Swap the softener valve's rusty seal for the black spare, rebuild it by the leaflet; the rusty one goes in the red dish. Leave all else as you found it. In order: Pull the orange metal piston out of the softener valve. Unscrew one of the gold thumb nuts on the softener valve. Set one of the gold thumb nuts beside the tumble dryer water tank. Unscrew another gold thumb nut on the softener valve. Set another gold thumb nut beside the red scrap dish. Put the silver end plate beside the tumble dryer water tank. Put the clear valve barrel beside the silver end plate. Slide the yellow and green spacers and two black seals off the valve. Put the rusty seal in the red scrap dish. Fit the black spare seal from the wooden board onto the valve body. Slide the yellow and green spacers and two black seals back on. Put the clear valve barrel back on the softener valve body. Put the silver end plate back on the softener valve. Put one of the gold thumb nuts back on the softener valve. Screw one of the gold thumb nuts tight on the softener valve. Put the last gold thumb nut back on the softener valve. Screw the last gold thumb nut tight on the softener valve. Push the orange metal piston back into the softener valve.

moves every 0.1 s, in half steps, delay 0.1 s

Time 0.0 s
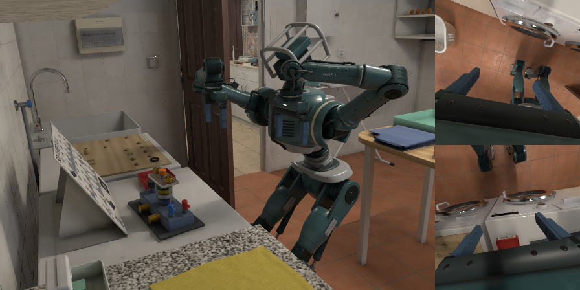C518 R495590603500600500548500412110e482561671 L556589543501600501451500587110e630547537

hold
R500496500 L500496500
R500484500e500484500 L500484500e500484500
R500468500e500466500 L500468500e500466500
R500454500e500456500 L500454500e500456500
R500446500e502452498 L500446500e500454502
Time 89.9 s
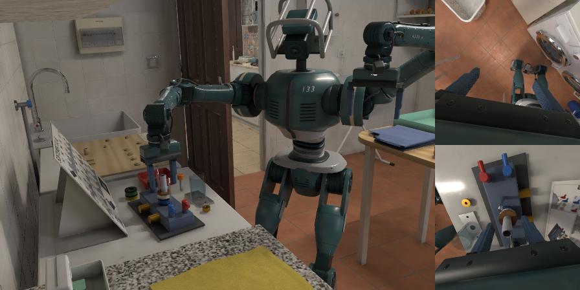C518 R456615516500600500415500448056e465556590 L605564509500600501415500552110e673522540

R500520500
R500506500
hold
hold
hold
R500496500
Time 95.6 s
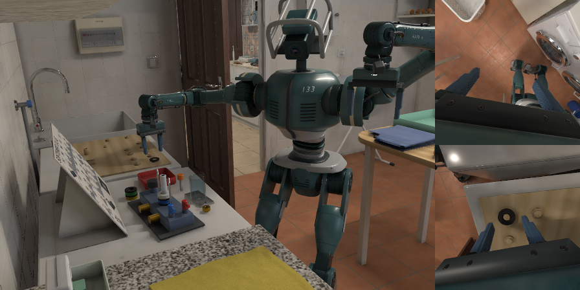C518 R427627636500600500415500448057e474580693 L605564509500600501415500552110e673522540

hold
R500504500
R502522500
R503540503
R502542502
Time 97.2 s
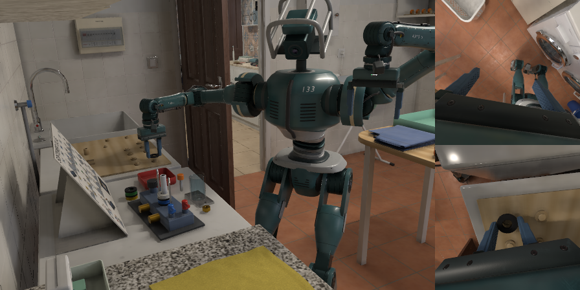C518 R428630635500600500414500448040e474579694 L605564509500600501415500552110e673522540

R519466420e459488461
R523464403
R525464393
R527464393
R528464391
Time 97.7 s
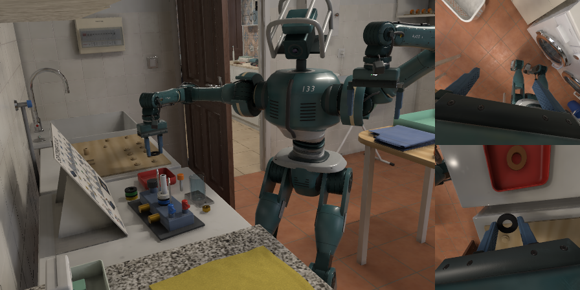C518 R433620611500600500415500448040e463573682 L605564509500600501415500552110e673522540

R526464391
R526464391
R523466392
R521470392
R521474392
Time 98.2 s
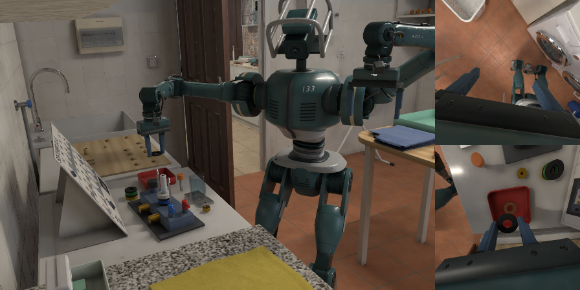C518 R440611581500600500415500448040e451561658 L605564509500600501415500552110e673522540

R524474391e494460396
R526474391
R528474391
R528476391
R526480389
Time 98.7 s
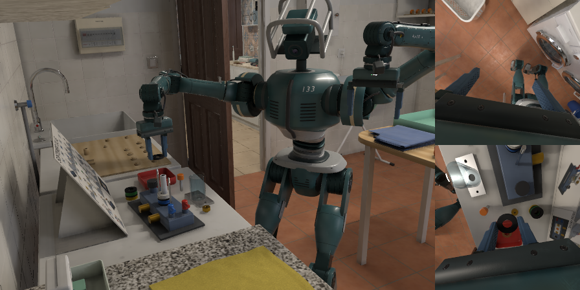C518 R447604551500600500415500448040e450552629 L605564509500600501415500552110e673522540

R524486387
R524488387
R523488392
R519496412
R515504438
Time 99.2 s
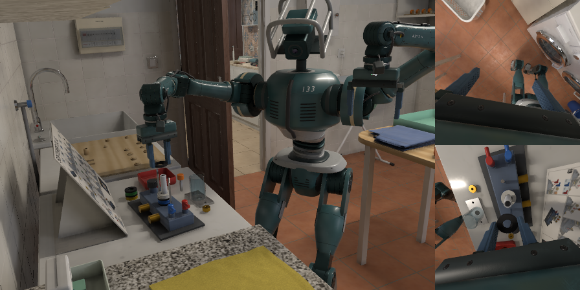C518 R454600522500600500415501448040e461550598 L605564509500600501415500552110e673522540

R507506469
R500502490
hold
hold
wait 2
R500500502
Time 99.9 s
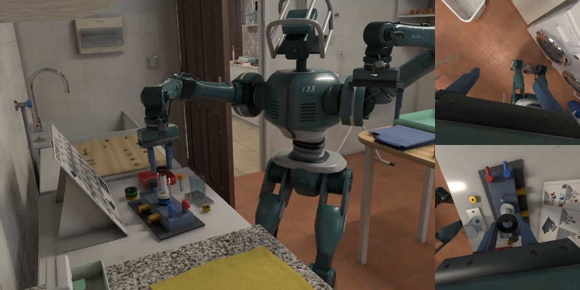C518 R456601515500600500415500448040e467551590 L605564509500600501415500552110e673522540

R498500502
hold
hold
hold
R504514501
R506528501
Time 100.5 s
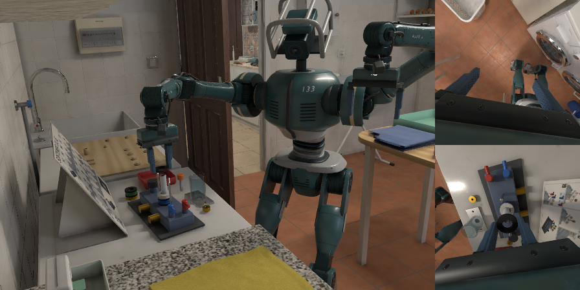C518 R455601516500600500415500448040e466551590 L605564509500600501415500552110e673522540

R504530501
R502524500
R500512500
R500504500
hold
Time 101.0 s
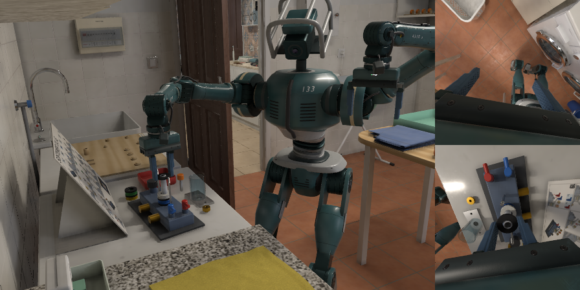C518 R456607516500600500415500448040e465553590 L605564509500600501415500552110e673522540

hold
R500518500
R500536498
R500546500
R502544500e497510503
R502536500
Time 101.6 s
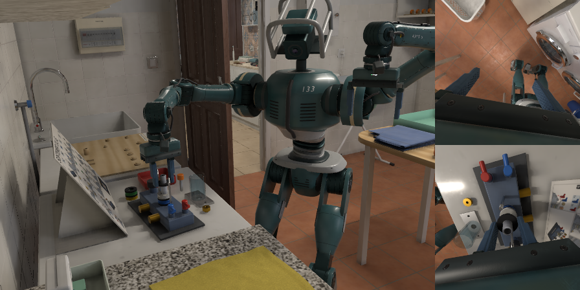C518 R456613516500600500415500448040e465556590 L605564509500600501415500552110e673522540

R500524498500500500516
R500514498
hold
hold
R500494502
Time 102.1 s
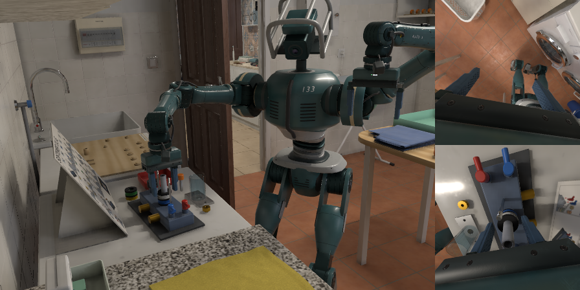C518 R456619516500600500415500448056e465558590 L605564509500600501415500552110e673522540

R500472502
R498448502
R498430500
R500426500
R492440509
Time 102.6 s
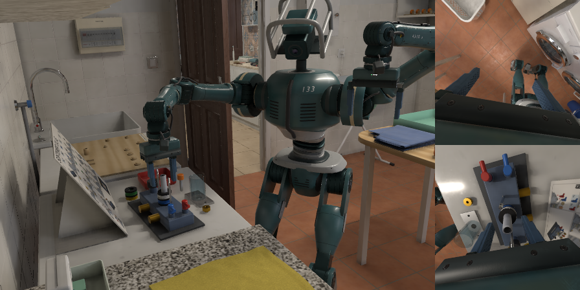C518 R456609516500600500415500448056e465554591 L605564509500600501415500552110e673522540

R479458520500500500504
R456482542
R436504562
R420524575500500500497
R418534578
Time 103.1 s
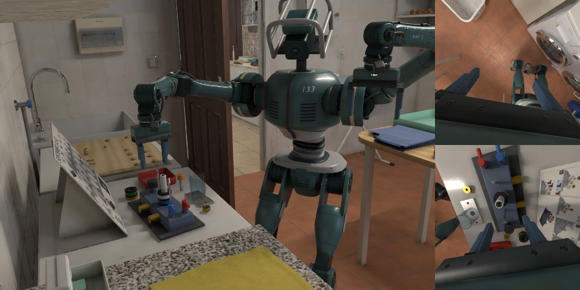C518 R447600524500600500415500448060e461550598 L605564509500600501415500552110e673522540

R422544579
R428552579
R433562572
R443570563
R460570545e489522530
